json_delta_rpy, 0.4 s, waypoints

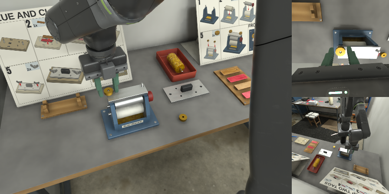R 584 -11 131, 0 0 -100, -27 -96 0, 35. Base. Camera 210 187 535, 50 -47 -72, -66 -75 2

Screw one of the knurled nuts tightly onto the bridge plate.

{"arm": {"position": {"x": -0.3, "y": 0.2, "z": 0.0}, "rotation": {"roll": 0.0, "pitch": 0.1, "yaw": 0.4}, "grip": 0.00}, "base": {"forward": -0.2, "left": 0.1, "turn_left": 0.0}}
